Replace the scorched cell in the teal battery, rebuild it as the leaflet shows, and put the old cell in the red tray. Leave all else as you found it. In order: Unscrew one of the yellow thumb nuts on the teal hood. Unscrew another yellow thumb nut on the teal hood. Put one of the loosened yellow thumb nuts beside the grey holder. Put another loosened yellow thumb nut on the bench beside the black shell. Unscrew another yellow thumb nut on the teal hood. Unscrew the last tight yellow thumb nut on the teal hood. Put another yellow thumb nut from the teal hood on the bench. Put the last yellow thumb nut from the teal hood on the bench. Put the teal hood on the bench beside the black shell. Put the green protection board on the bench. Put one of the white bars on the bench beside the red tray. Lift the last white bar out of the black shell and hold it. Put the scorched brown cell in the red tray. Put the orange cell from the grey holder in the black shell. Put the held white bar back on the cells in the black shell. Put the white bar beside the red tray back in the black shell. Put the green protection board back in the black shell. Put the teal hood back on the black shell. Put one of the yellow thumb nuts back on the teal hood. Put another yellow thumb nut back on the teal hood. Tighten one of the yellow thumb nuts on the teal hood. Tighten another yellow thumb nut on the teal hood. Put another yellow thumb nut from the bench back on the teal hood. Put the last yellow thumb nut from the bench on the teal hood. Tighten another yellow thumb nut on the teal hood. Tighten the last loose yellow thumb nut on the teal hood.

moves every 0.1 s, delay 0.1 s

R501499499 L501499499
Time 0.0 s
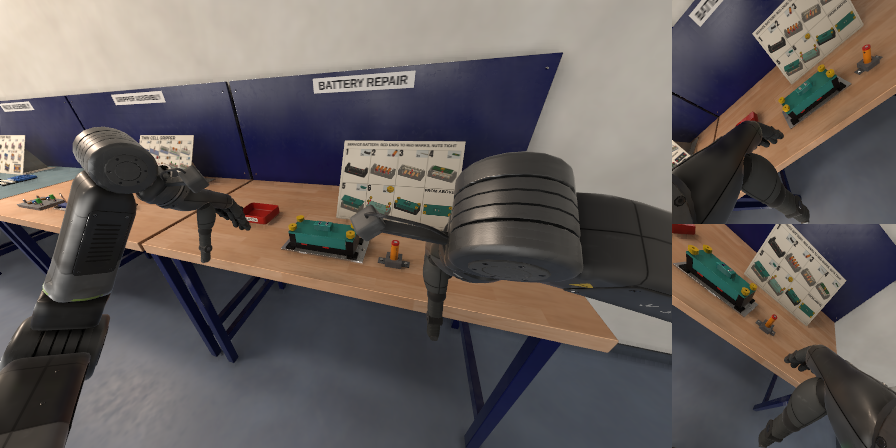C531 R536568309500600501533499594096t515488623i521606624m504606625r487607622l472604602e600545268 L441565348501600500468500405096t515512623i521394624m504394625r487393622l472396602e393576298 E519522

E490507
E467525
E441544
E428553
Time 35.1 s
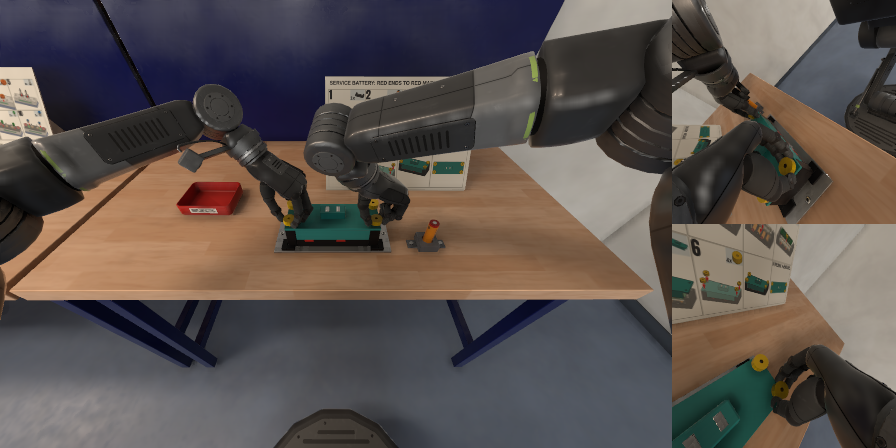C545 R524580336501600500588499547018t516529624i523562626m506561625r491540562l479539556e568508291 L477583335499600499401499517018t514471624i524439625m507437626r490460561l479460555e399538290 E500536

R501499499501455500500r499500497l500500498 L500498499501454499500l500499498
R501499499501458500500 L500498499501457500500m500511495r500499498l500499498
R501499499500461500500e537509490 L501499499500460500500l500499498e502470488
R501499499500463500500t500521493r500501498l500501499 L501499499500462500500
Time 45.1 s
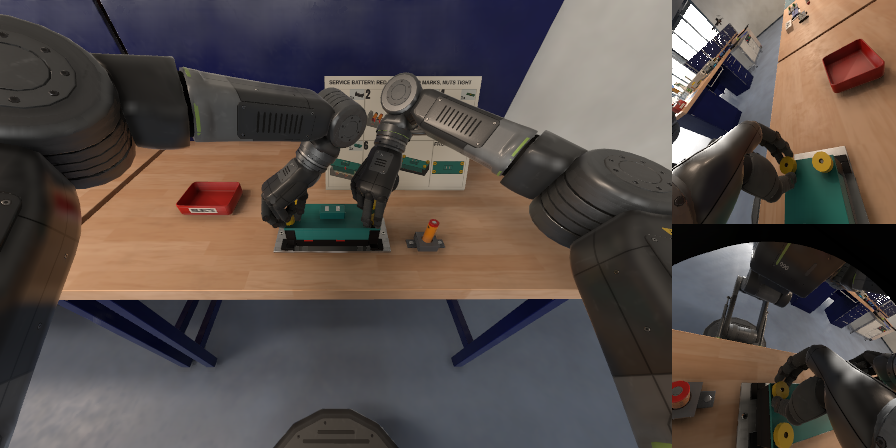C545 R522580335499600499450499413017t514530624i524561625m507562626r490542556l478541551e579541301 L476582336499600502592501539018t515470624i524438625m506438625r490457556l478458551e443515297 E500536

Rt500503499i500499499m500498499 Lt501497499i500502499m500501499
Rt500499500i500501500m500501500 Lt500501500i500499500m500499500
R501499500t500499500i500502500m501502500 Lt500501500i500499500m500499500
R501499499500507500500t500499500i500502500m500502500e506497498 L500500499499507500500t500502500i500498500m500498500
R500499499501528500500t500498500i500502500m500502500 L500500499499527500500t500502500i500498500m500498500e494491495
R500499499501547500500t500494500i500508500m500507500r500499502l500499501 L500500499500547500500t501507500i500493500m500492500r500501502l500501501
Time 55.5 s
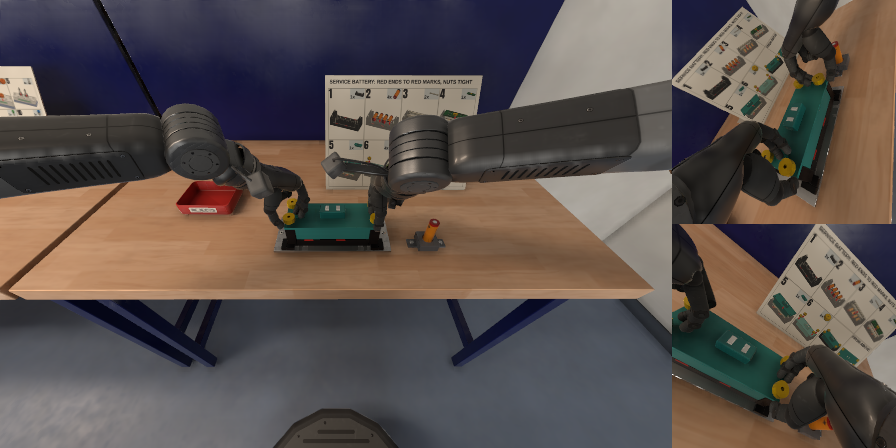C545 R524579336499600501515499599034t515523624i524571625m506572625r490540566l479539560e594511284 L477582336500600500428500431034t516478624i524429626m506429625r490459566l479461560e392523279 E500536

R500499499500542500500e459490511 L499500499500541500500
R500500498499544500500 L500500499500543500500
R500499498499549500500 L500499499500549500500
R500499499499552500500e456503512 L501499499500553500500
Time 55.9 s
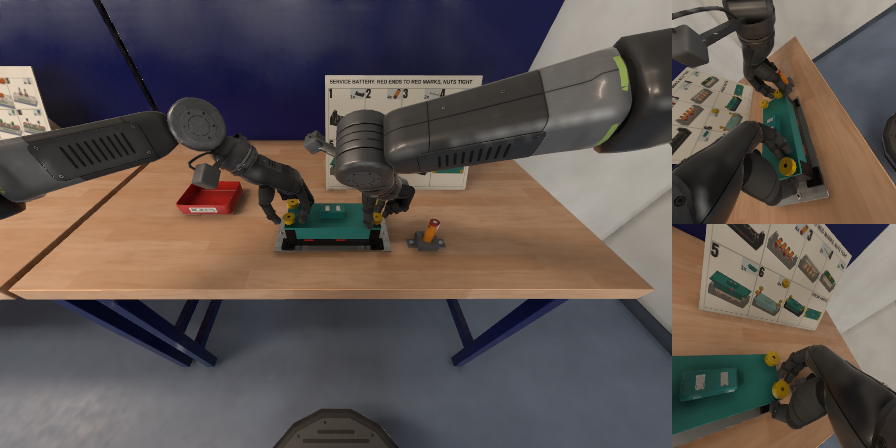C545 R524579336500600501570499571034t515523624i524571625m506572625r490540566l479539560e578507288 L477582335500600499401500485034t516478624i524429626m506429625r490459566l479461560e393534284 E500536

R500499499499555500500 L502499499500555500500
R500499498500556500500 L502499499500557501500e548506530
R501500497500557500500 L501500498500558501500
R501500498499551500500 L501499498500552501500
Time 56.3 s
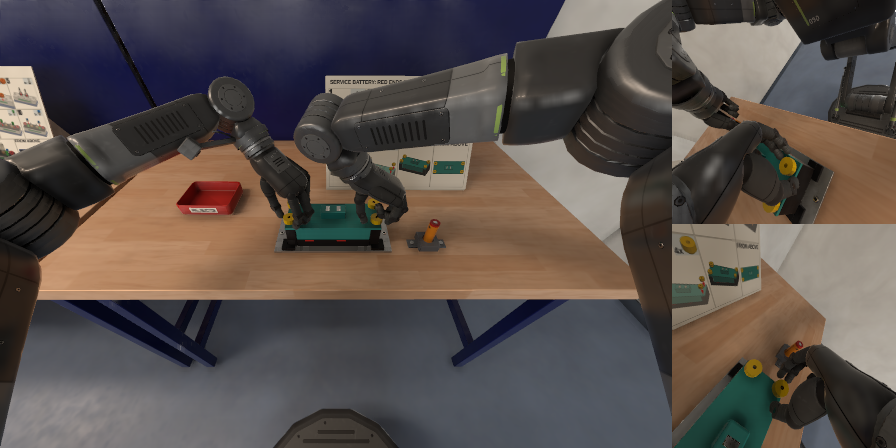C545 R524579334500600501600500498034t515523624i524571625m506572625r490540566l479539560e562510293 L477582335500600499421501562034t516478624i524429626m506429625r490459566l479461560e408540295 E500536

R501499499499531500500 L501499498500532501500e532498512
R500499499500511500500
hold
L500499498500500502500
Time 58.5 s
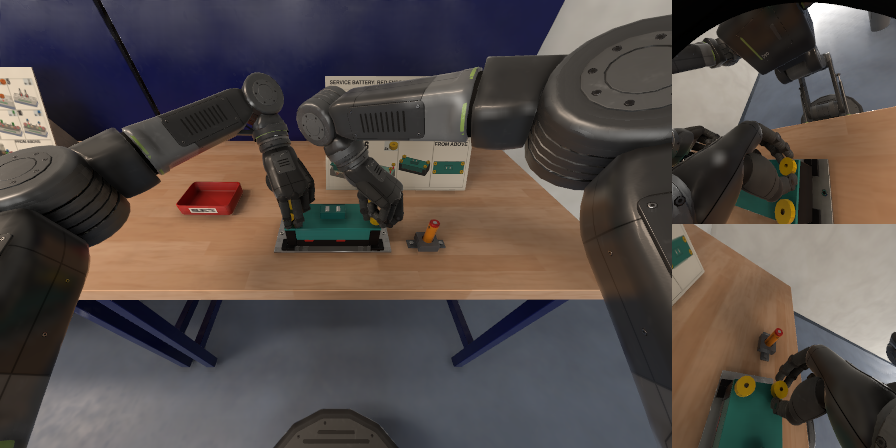C545 R524579334501600500592499461021t515527625i524564625m506563626r490540566l479539560e557515296 L476582335499600499450500587020t515473625i524438626m506437626r490459566l479461560e421540300 E500536

R500499500500456500500t502522493i499493497m499493496r500500497l500500497 L500500500501456500500t502478493i498509496m500507496r500500497
R500498499501446500500t502523492i499491496m499492496l501500497 L500498499501446499500t502477493i498511496m499508496l501500497e452498477
R501498499501443500500i499489496m500490496r500500497l501500497 L501498499500444499500t503479494r500500497l501499497
R502498499500444500500m500490496r500500497 L501498499500444499500r500500497e459489471
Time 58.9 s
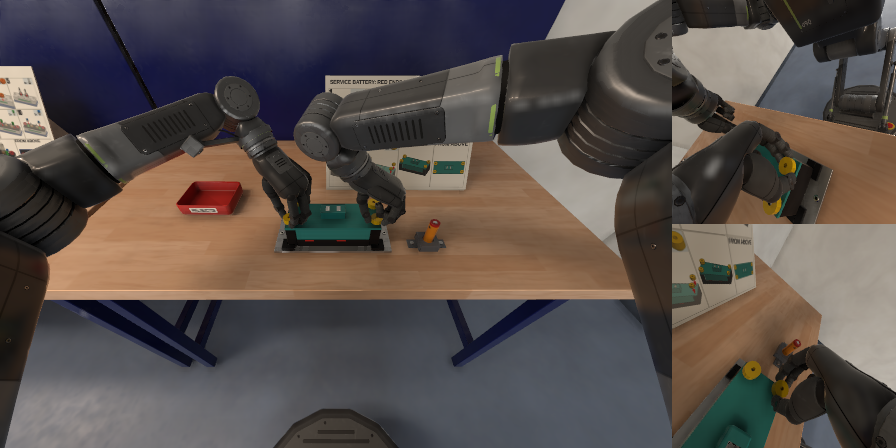C545 R524579335501600500599499513017t516531624i524564625m506562625r490540564l479539557e563510293 L477582335499600499413499550017t514471624i524439625m506438625r490459563l479461558e407540294 E500536

R502498500500446500500t501520493i498489497l500500498 L501498499500445499500l500500498
R502498500500452500500r500500497l500500498e539498488 L502498498501451499500r500500497l500500498e478474475
R501498500500457500500 L502498498501456499500
R501499499500460501500t500521493r500500497l500501498 L501498498500459500500r500499497l500499498
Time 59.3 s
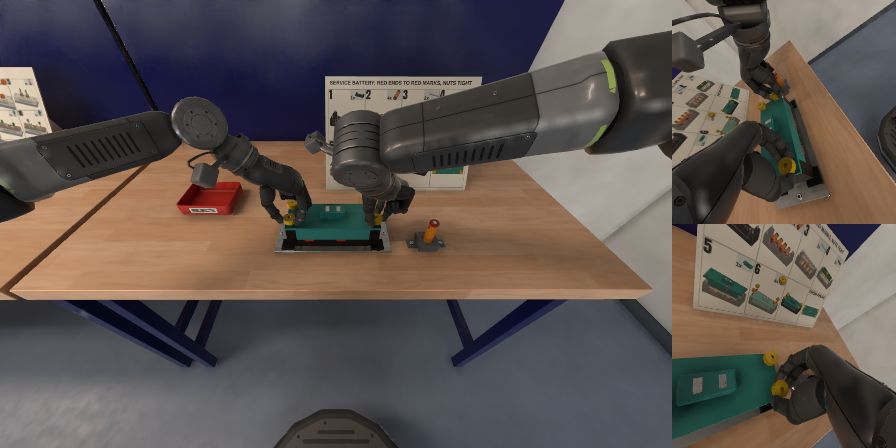C545 R524580336500600500561499579017t516531624i524563625m506562625r491540561l479539555e579507288 L477582335500600499404500474017t513471624i524439625m505439624r490460560l479461555e393532283 E500536

R501499499500460501500t500518494i498491497m500493497r500501497l500501498e538510489 L501498499500460500500e504469489
R501499499501461501500t499515496i499493498m500494498 L502498499501461500500t506480493i498511496r500499498l500499498
R501499499501461500500l500501499 L501499499501460500500
R500499499500458500500r499501499l500501499 L501499499500458501500e519485508
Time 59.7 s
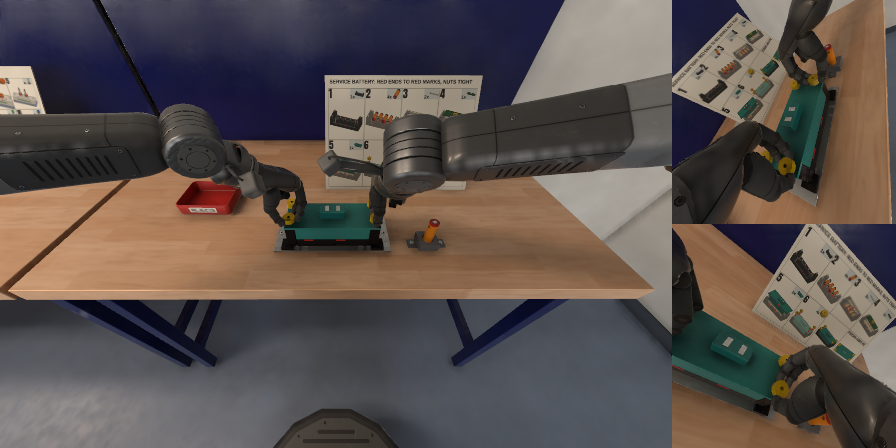C545 R524579336500600501506499600017t516530624i524564625m506562625r491541557l479540552e594511283 L477582335501600500434501424017t513470624i524440625m505438625r490459557l479460553e393520278 E500536

R500499499500455500500 L501498499500455501500r499499499l500499499
R500499499500456501500 L501498500500456500500
R500499498500458501500t501517495i498492498m500492497r500502499 L501498499501457501500
R500499499500459500500t501519493i498490497m500491496e511532505 L501498499501458501500e541483515
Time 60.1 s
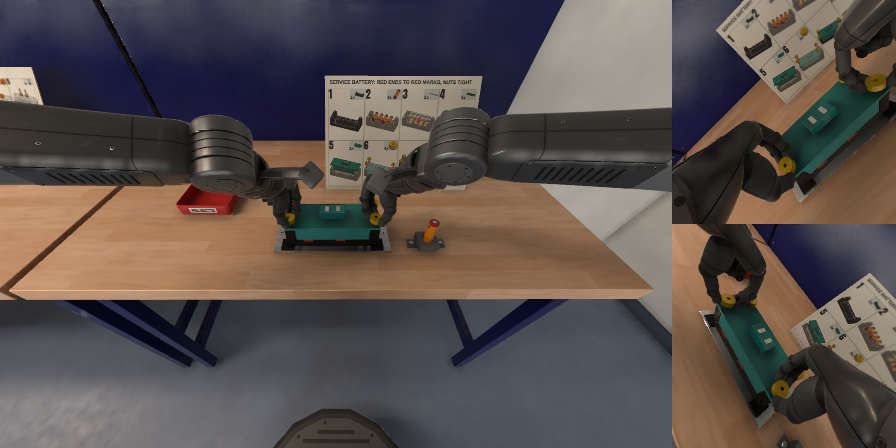C545 R523579337499600500446500584017t514530624i524563625m506562625r490541557l478541551e606520280 L477582336502600500491500400016t514470624i525439625m505438625r490458556l478458551e401514281 E500536

R500499499500457500500t501520493e506544512 L501498499500457501500
R500499499501455500500t502521493m500490496l500501500e498553518 L500498499500455501500
R500499499501452500500t501519494i498491497m500492497e487547521 L500498499500452501500
R500499499500449500500t501520493i498490497m500491496 L501498499500449501500
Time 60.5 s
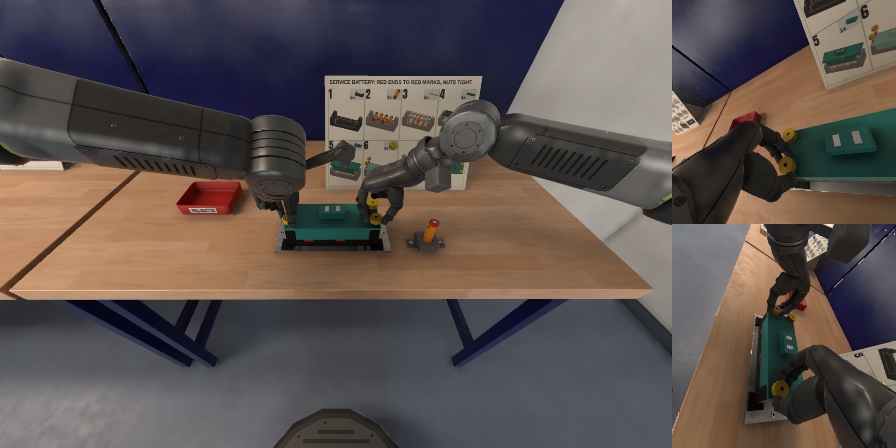C545 R522579337499600500407499538017t514531624i524563625m506562625r490543556l478541551e609537284 L477582336502600501551500414016t515470624i525439625m505438625r490458556l478458551e418508287 E500536

R500499499500445500500t501521493i498489497m500490496 L501499499500446501500t504481494i497513496r500499499
R500499499500444500500 L501499499499444501500e542510514
R500499498500443500500t501520493e452497525 L501499499499443500500
R500499498501443499500 L501498499499443500500
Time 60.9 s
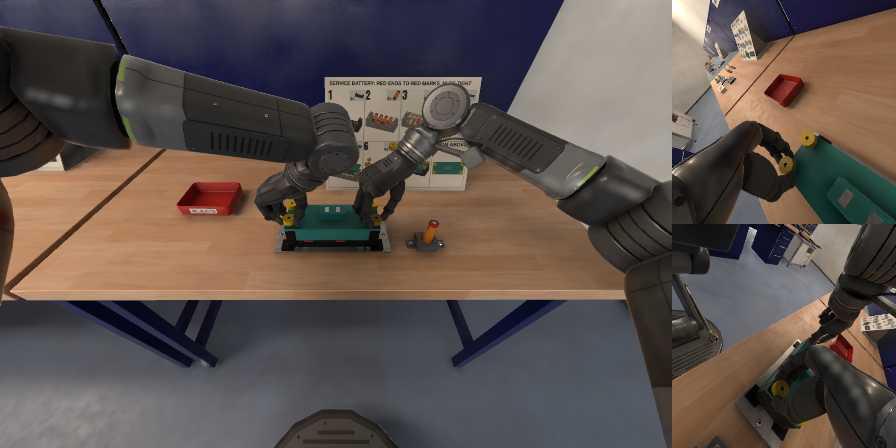C545 R522579336499600499407499463017t514531624i524564625m506562625r490543556l478542551e596547294 L476582336500600502597500474016t515470624i524439626m505438624r490457556l478458551e435509293 E500536

R500497498501452499500 L500498498499452500500
R500496498500473499500 L501496498499473501500
R500494498500494499500e491493502 L501494498500494501500
R500493498500509499500t502516495i498492497m500492497 L501492499500509500500
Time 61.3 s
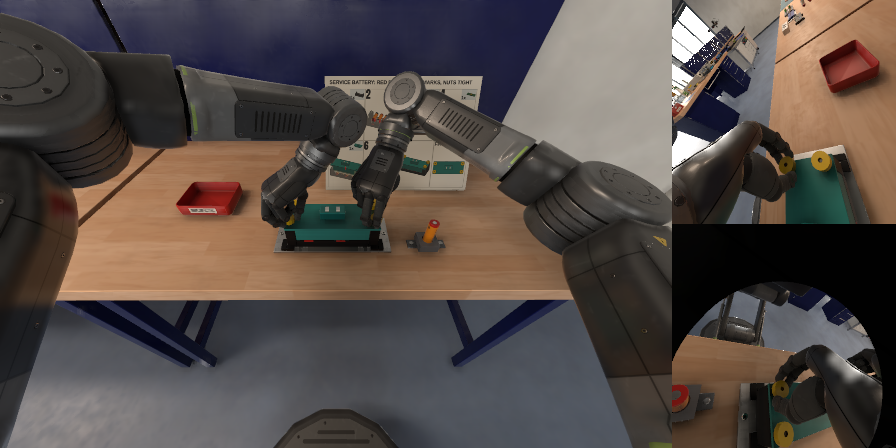C545 R522579335499600499449499414017t514531624i524563625m506562625r490543556l478542551e580545301 L476582336499600501593501538016t516470624i524438626m505439624r490457556l478458551e443515296 E500536

R500493498501517500500t502514496m500493497 L501491499500517500500
R500493499500520500500 L501492499500520500500t501481494i497514495
R500492500500521500500 L500492498500520500500e495490494
R499493499500520500500 L499493498500520500500
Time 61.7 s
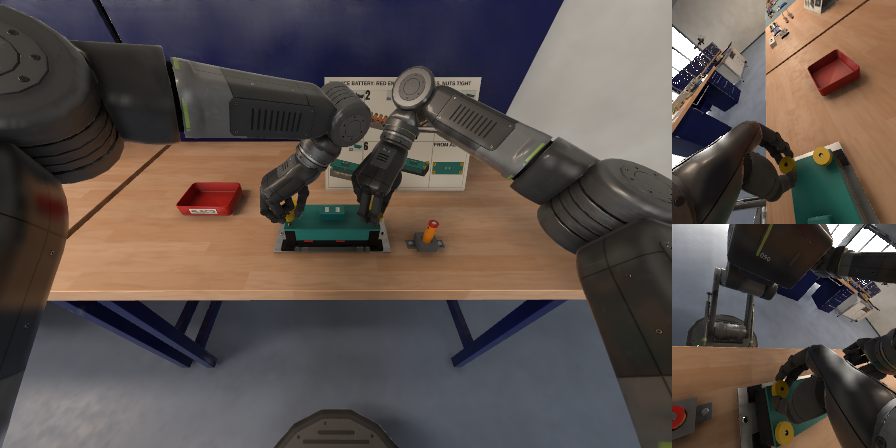C545 R522577335500600499433499426017t514531624i523564625m506562625r490543556l478542551e584544299 L476579336499600502598501519016t516470624i524438626m505439624r490457556l478458551e441512295 E500536

R499494498500517500500 L499494498500517500500m501507498
Re508496496 L499495499500509500500
hold
hold
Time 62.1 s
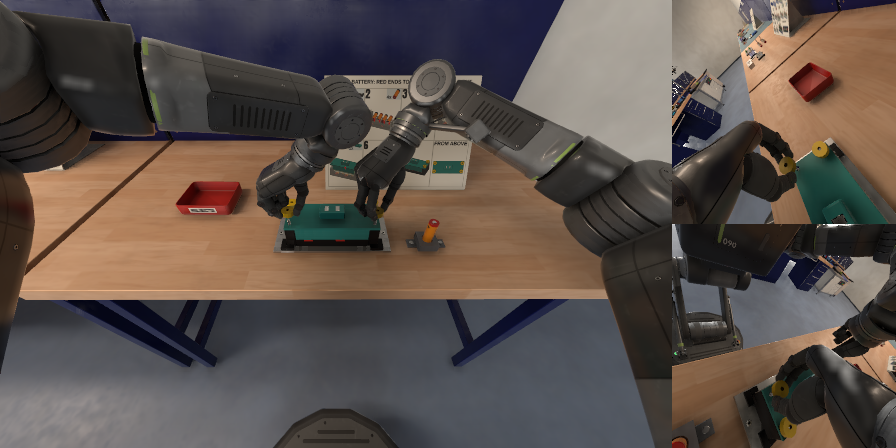C545 R521574335500600499418499443017t515530624i523563625m506562625r490543556l478542551e590542297 L476576336499600502600501496017t515470624i524439626m506438625r490457556l478458551e439508293 E500536

hold
hold
hold
R499499499 L499499498
hold
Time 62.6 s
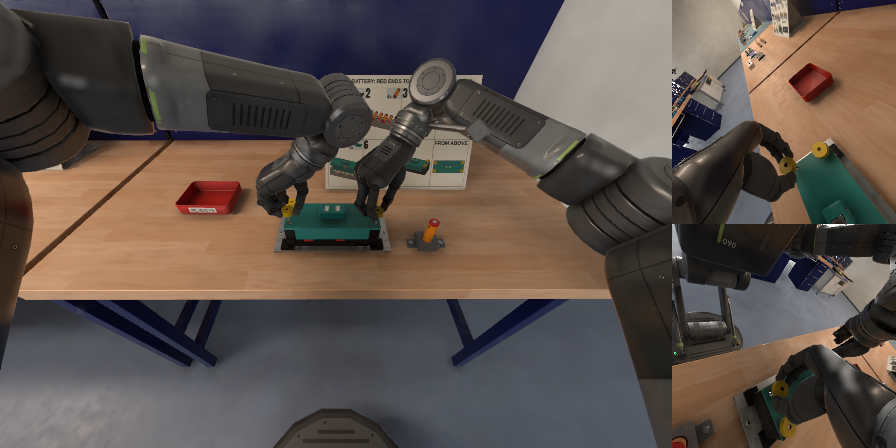C545 R521574335500600499418499443017t515530624i523563625m506562625r490543556l478542551e590542297 L476576336499600502600501496017t515470624i524439626m506438625r490457556l478458551e439508292 E500536

L499499498
R499499499
hold
R500499500500502500500 L498499499500502500500
R507497505501517500500 L490497499500516500500
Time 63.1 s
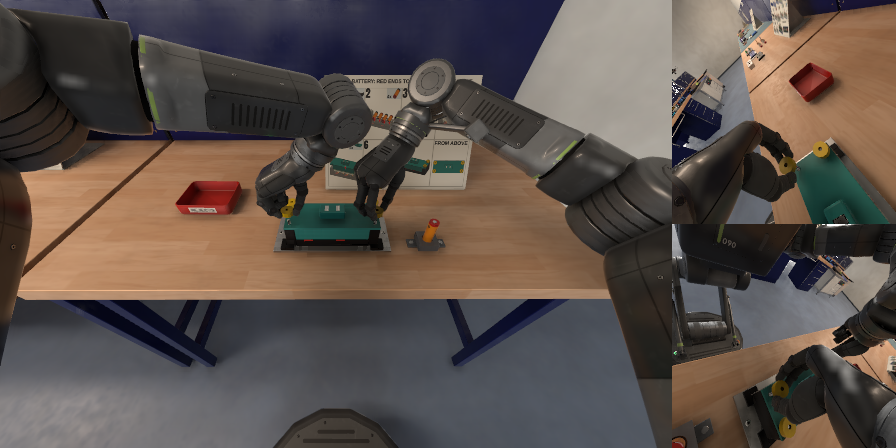C545 R521574335500600499418499443017t515530624i523563625m506562625r490543556l478542551e589542297 L476576336499600502600501496017t515470624i524439626m506438625r490457556l478458551e438508292 E500536

R517496512501535500500 L479495498500535500500e462490487
R524495517500546500500t500517495i499491497m501492497 L472496496500546500500e446490480
R526497520500549500500t500519494i499490497m500491497 L468499494500549500500e437497476
R526503520500549500500t501521493i498489496m500490496 L470507495500549500500e434509476
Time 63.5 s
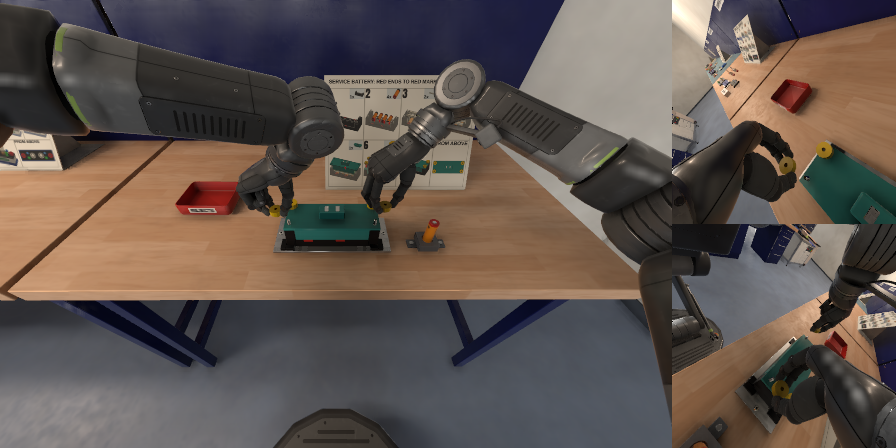C545 R527573340500600499402500481017t514530624i523563625m506562625r490543556l478542551e600541291 L469575335500600502589501455017t515470624i524439626m506438625r490457556l478458551e424505287 E500536

R525509519501549501500 L474514497500550500500e435519475
R520518515501549500500 L483521498500549500500e443526477
R513525511501548500500 L491525498500547500500e453530480
R506528505501545500500 L496527498500545500500e462531483
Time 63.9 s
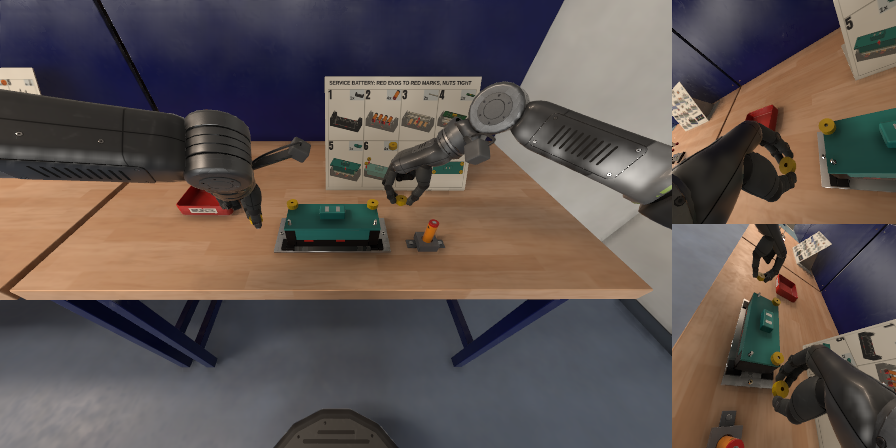C545 R539578350499600500414500550017t514531624i523563625m506562625r490543556l478542551e612540282 L460581334501600501538501407017t515470624i524439626m506438625r490457556l478458551e398512278 E500536

R502529501501542500500 L498526499500542500500e469528485
R500527499501536500500e499509503 L498523500500536500500
R499523499501523500500 L498523500500523500500
R501521499500512500500 L499522500500511500500
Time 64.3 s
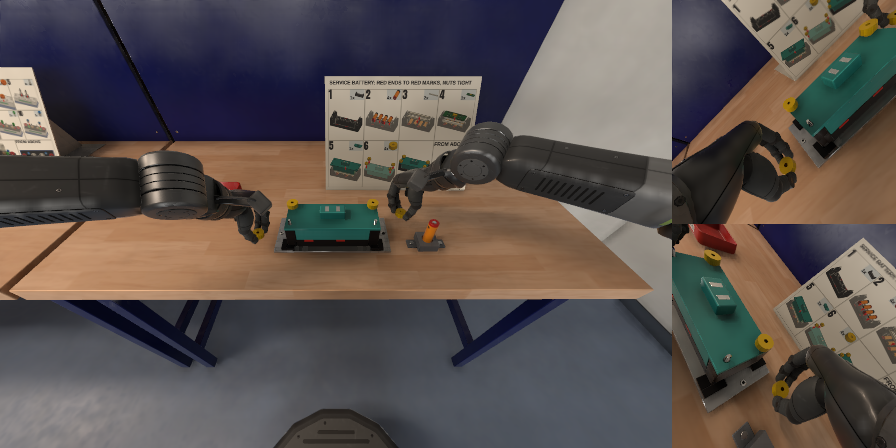C545 R541590351499600501458499591017t514531624i523563625m506562625r490543556l478542551e614539280 L459592334500600500477501403017t515470624i524439626m506438625r490457556l478458551e385523272 E500536

R501514500500505500500t502519494i499490497m500491496 L501515501
R501509499t502514496i499493498m500493497 L501507500
L500502499
L500500499500500499500
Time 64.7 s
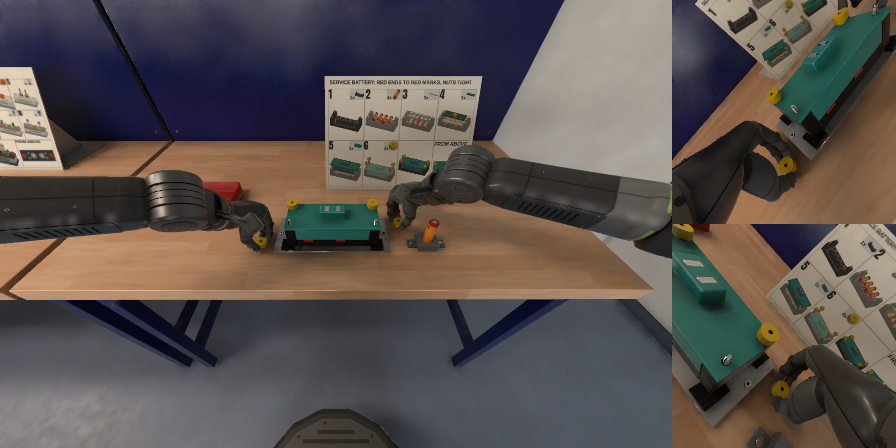C545 R541597351499600501469499595017t514530624i524563625m506562625r490543556l478542551e614543281 L459599334500600500468500405017t515470624i524439626m506438625r490457556l478458551e384527272 E500536

hold
hold
hold
Rt501516495i498492497
Rt501518494i498491497m500492496
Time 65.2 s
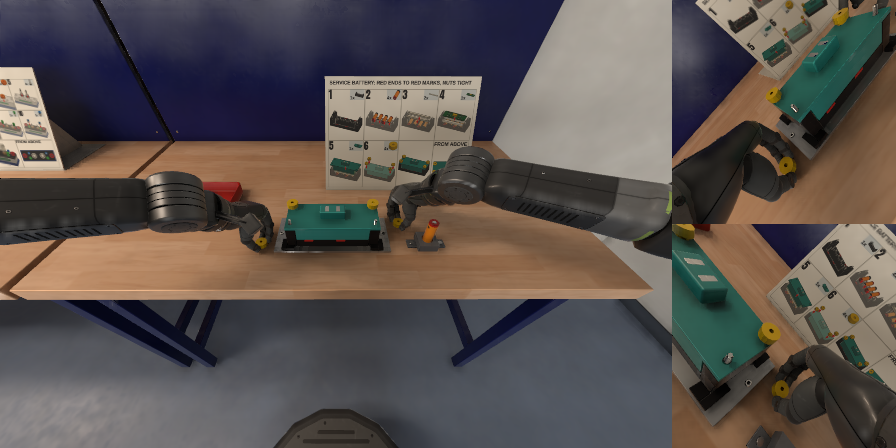C545 R541597351499600501468499595017t514530624i524563625m506562625r490543556l478542551e614543281 L459599334501600500468501405017t515470624i524439626m506438625r490457556l478458551e384528272 E500536

Rt502520493i498489497m500491496 L501499500
Rt501515496i499492498m500493498
Rm500493498
Rt501516495i499491497m500492497
Rt501515495i499492497m500493497 Lt502483495i498512496m500506497
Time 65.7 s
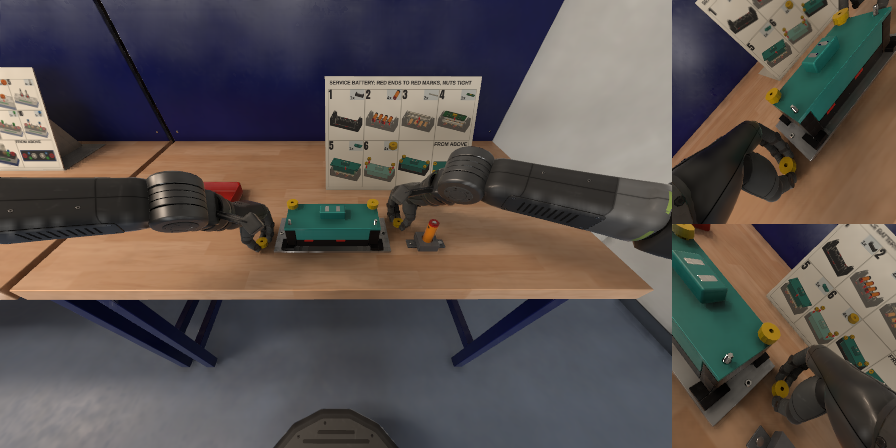C545 R541597351499600501468499595017t514530624i524563625m506562625r490543556l478542551e614543281 L459599334501600500468501405017t515470624i524439626m506438625r490457556l478458551e384528272 E500536

Rt500506498i499497499m500497499 Lt501493498i499505498m500503499
Rt500499500i500501500m500501500 Lt500501500i500499500m500499500
Rt500499500i500502500 Lt500501500
Rt500499500i500502500m500502500 Lt500501500i500498500m500498500
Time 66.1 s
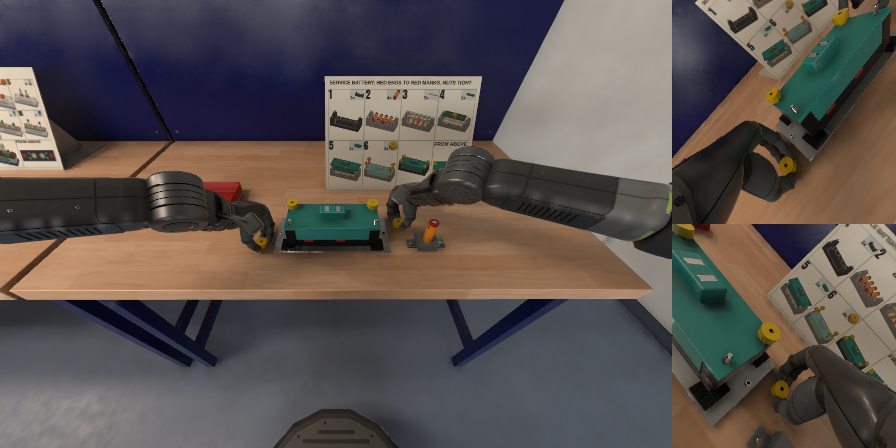C545 R541597351499600501468499595019t514529624i524564625m506563625r490543556l478542551e614543281 L459599334501600500468501405018t515471624i524438626m506438625r490457556l478458551e384528272 E500536

Rt500498500i500502500m500503500 Lt500502500i500498500m500497500
Rt500495500i499505500m500505500 Lt500504500i499495500m500494500r500500501
R500494499t501494500i500506500m500507500r500500503l500500503 L500494499t500507500i499491500m500492500r500501502l500500503
R500488499i500504500r500497506l501498505 L501488499t500504500i499493500m500494500r500502506l500501504
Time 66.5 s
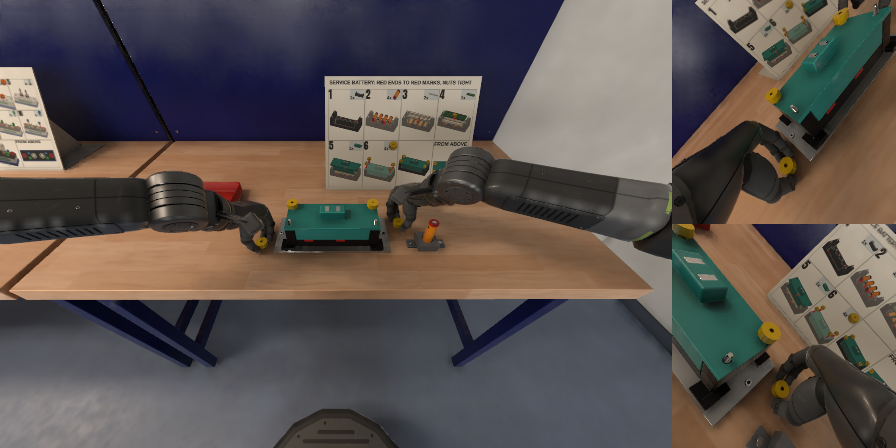C545 R541597351499600501468499595025t514527624i524567625m506566625r490543556l478542551e614543281 L459599334501600500468501405024t515474624i524435626m506434625r490457556l478458551e384528272 E500536

R501481499500507500500m500503500r500498504l501497506 L501482499500507500500r500501504l501502506
R501478499500516500500r500498506l500498503 L501479499500517501500r500501506l501501503
R500476499500525500500r500499505l500500502 L500475500500526501500r500501505l500501502
R499476499500532500500l500500502e481480512 L500472500500532500500r500501505l500500502
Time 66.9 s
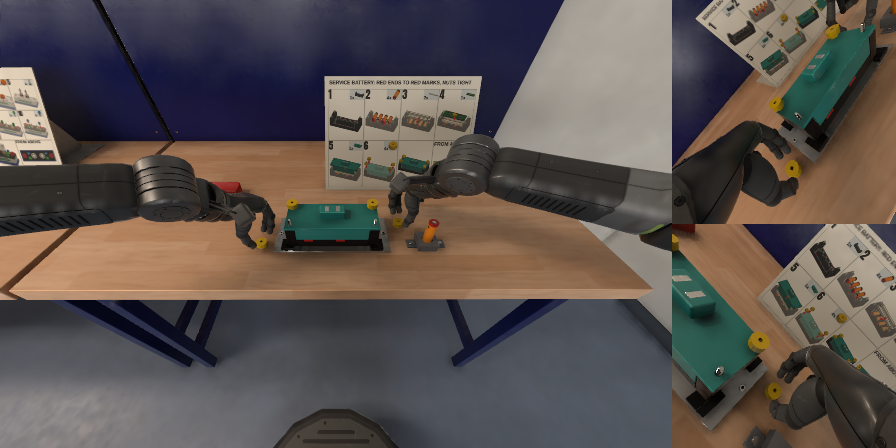C545 R542591351499600501479499598034t515522624i524571625m506571625r490541561l478540557e613540281 L459593334501600500457500410035t515478624i523428626m506429625r490459561l478460556e383526270 E500536

R499475500500537499500l501499502 L502471501500536500500r500500502e495515501
R498472500500540499500l501499502 L505469502500541500500r500500501e501521512
R496472500500543500500 L508471504499544500500l501500501e511517522
R488476499500545500500 L516477511500545500500e525508533
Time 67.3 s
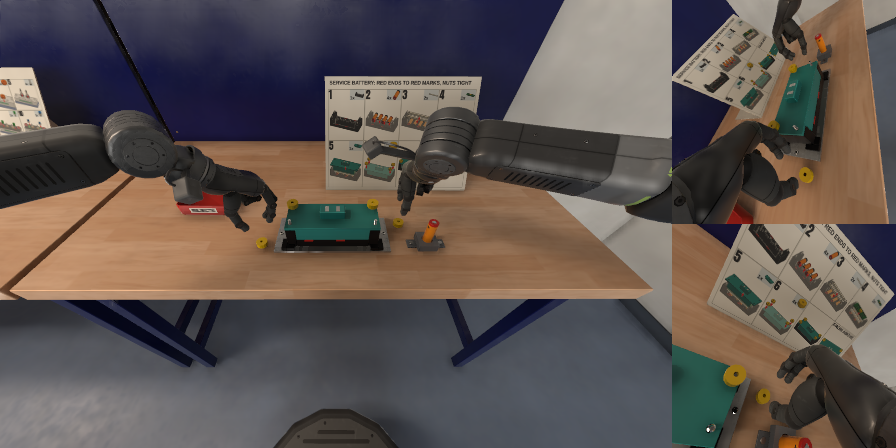C545 R542580351500600501530499595034t515522624i524571625m506571625r490540566l479539559e604531287 L460581335500600499418500442035t515478624i523428626m506428625r490460566l478460558e381531271 E500536

R479482498499546499500e440480523 L524487518500546500500
R472489497499547499500e430473518 L528494523500547500500l500501501
R470495497499548499500e426471510 L529499524500548500500
R472500496500545500500e430482507 L526502520500545500500
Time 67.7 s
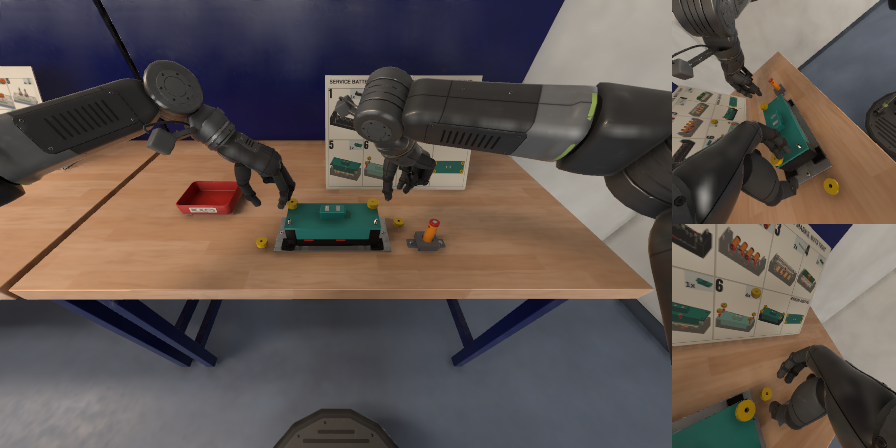C545 R534573350500600500583499556034t515522624i524571625m506571625r490540566l479539559e581521295 L468575341499600499400500506035t515478624i523428626m506428625r490460566l479460559e397534287 E500536

R476504495500540500500e440497506 L521506515500540500500
R486504496500525500500e462501503 L513504508501524500500
R495501498 L505501502501509501500
R500498499 L500498499501501501500
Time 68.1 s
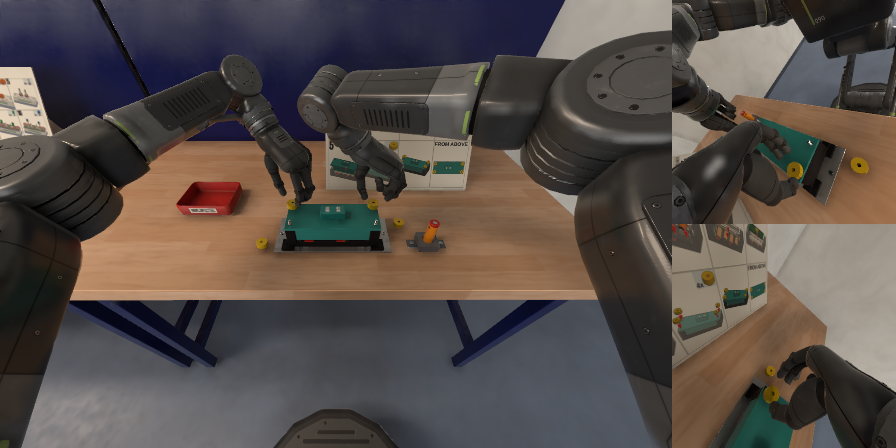C545 R524574348501600500600499504034t515522624i524571625m506571625r490540566l479539559e557517296 L477577348500600499418501557035t515478624i523428626m506428625r490460566l478461560e422537300 E500536

hold
hold
hold
R502500500 L500500500
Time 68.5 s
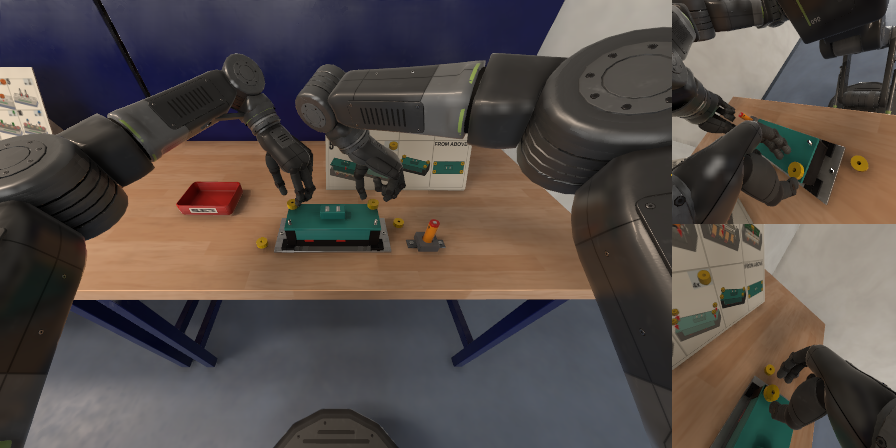C545 R524574348501600500600499503034t515522624i524571625m506571625r490540566l479539559e557517297 L477577348499600499418500558035t515478624i523428626m506428625r490460566l478461560e422537300 E500536

R502500500 L500499500
hold
R501499499 L500499499
hold
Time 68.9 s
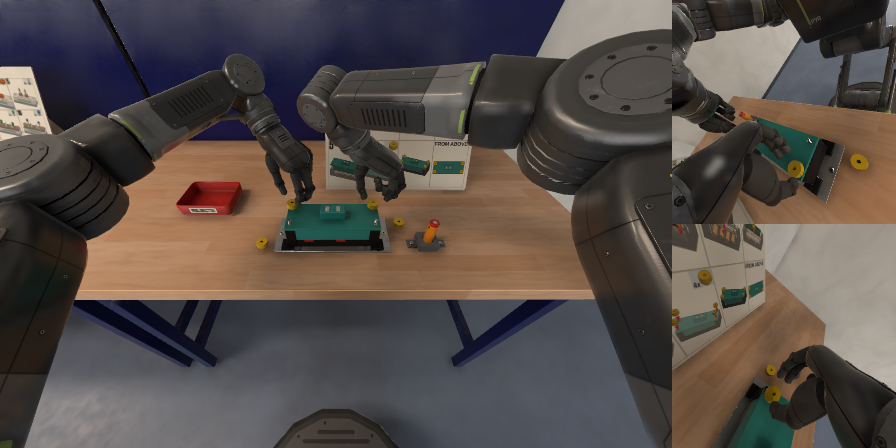C545 R525574348501600500600499503034t515522624i524571625m506571625r490540566l479539559e557517297 L477577348499600499418500558035t515478624i523428626m506428625r490460566l478461560e422537300 E500536

hold
R501503499500508500500 L500503499500508500500
R501507499500516500500 L500506500500516500500
R500510500500520500500 L501509500500520500500
R500509500501520500500 L501509498500520500500
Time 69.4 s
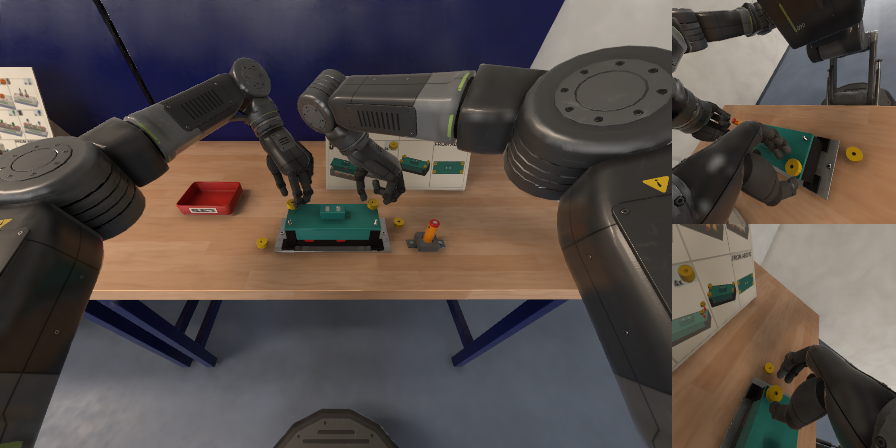C545 R525577348501600500599499489034t515522624i524571625m506571625r490540566l479539559e555519298 L476579349500600499428500569035t515478624i523428626m506428625r490460566l478461560e426538302 E500536

R500508499501520500500e485509502 L500508498500520501500
R500506497500518500500e483504500 L500506498500518501500
R500502498500512500500 L501504498500511500500
L501501498500504500500
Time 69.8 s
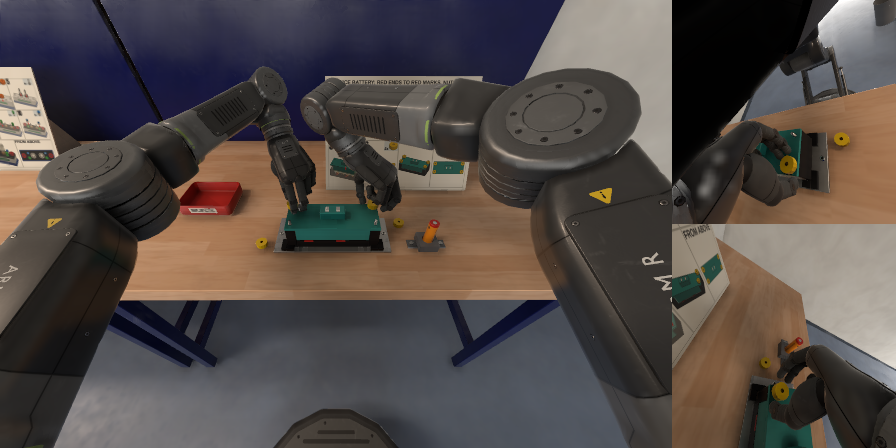C545 R524580348501600500592499462034t515522624i524571625m506571625r490540566l479539559e549523299 L476583349499600499449500586035t515478624i523428626m506428625r490460566l478461560e436540304 E500536

hold
hold
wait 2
R500499498 L500498497
hold
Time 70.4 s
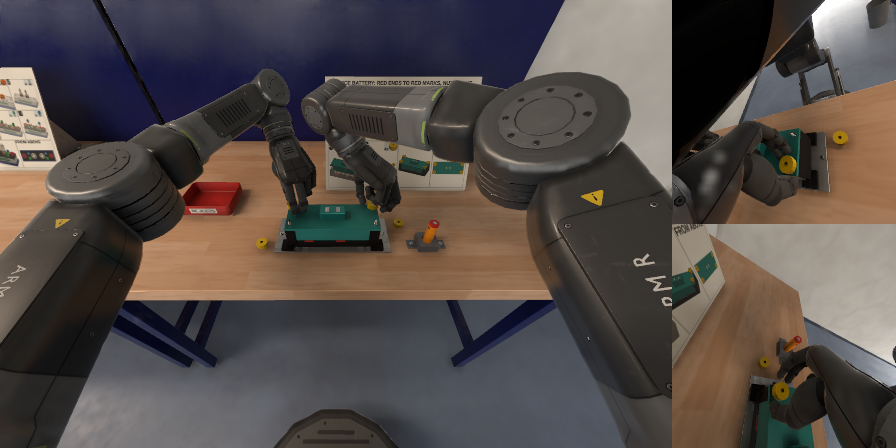C545 R524580348501600500592499460034t515522624i524571625m506571625r490540566l479539559e548524299 L476583349499600499450500587035t515478624i523428626m506428625r490460566l478461560e438540304 E500536

hold
R501499498
hold
hold
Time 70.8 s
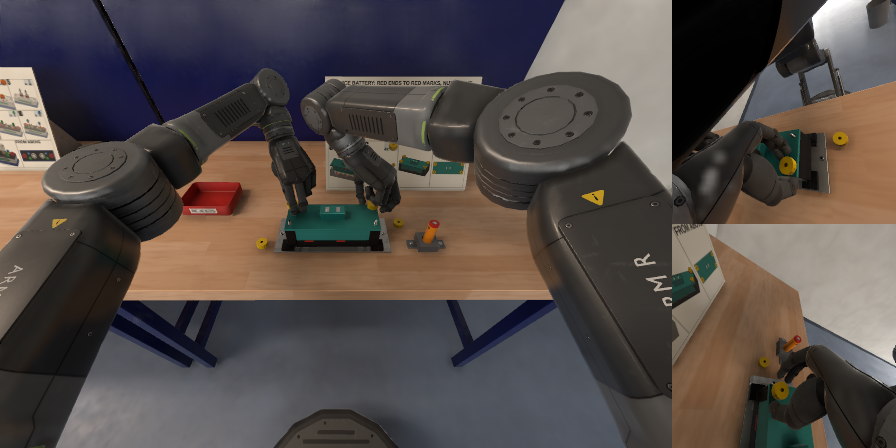C545 R524581348501600500592499461034t515522624i524571625m506571625r490540566l479539559e548524299 L476583349499600499450500587035t515478624i523428626m506428625r490460566l478461560e437540304 E500536

Rt500505500i500496500m500495500 L501499498t500496500i500506499m500505500
hold
Rt500505500m500495500 Lt500496500i500506500m500505500
Rt500504500i500496500m500495500 Lt500496500i500504500m500505500
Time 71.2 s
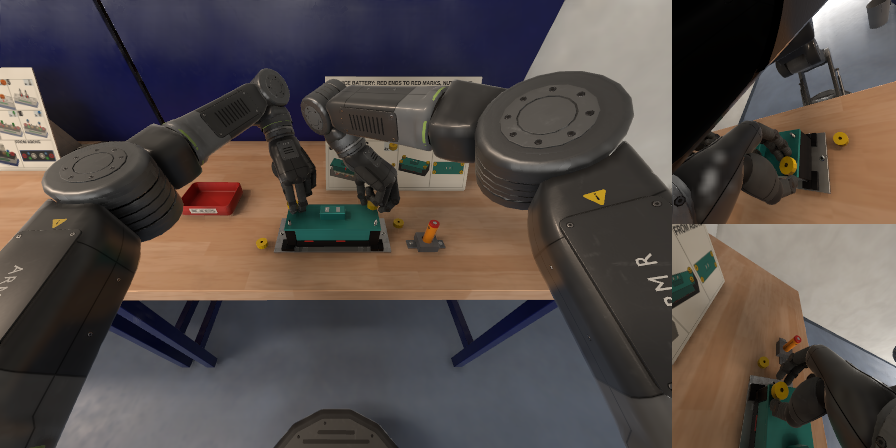C545 R524581348501600500592499461026t515526624i524567625m506567625r490540566l479539559e549524299 L476583349499600499450500587027t515475624i523433625m506433625r490460566l478461560e437540304 E500536

Rt500504500i500496500m500495500 Li500504500m500505500
Rt500499500m500495500 Lt500497500i500505500m500505500
Ri500496500m500495500 L501498498t500499500i501500500m500501500
R501499499500496500500i500496501m500500499 L501498498500496500500t501493498i500503499m500503498r500500499l500500499
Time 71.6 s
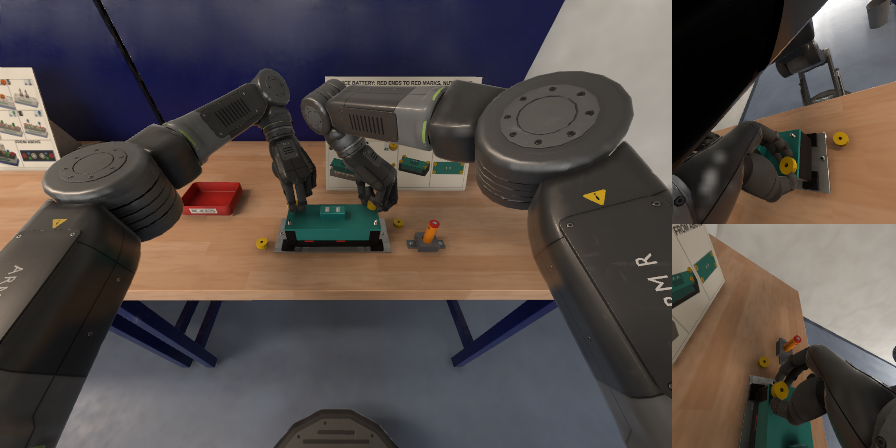C545 R524581348501600500592499461022t515527625i524564625m506563626r490540566l479539559e549524299 L476583349499600499450500587021t515472624i524437626m506437626r490460566l478461560e437540304 E500536

R500499499500477500500m500501500 L500499499500477500500t501485496i499506498m500506497r500500497l501500497
R499499499500456500500i500495500 L500499499500456500500t502479493i498509497m500509496e446498488
R499498498501445500500t500506499i499497499m500497500 L500498497500445500500i498509497r500500497l501499497
R500498498500443500500t501514497i498493497m500493497r500501498l500501498 L500498497500443500500t503480494i498511497m499509497r500500497l501499497
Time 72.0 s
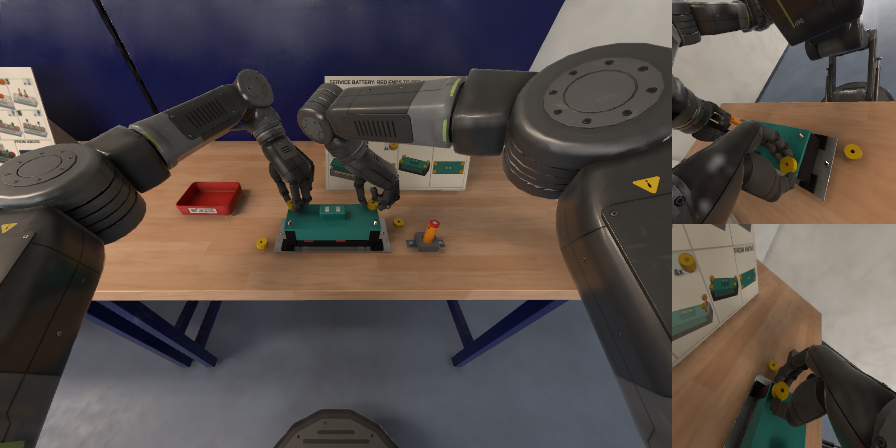C545 R524580348501600500600499502022t515526625i524562626m506563626r490540566l479539559e554519297 L476583348498600499419499558017t514470624i524437625m506439624r490460563l479461557e425540301 E500536

R501498498500443500500t502521494i498489496m500490496r500500497l500500497 L501498498501443499500e446491473
R501498499500445501500t501522493i498487495m499490495 L501498498501444499500r500500497l500500498
R501498498500449501500i498486495m499490496r500500497l501500498 L501498498501448499500r500500497l500500498e470475475
R501498498500453500500r500500497l501501498 L501498498501453499500
